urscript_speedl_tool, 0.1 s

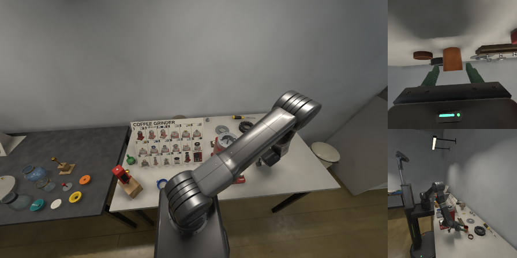R 384 759 593, -7 50 86, -100 0 -9, 66. Base. Camera 816, 0 72 69, 100 0 0

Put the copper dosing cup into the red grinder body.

speedl(in_tool([0.000, -0.002, 0.090, 0.00, 0.00, 0.00]), a=5)
rq_move(101)
set_base([0.000, 0.000, 0.00])
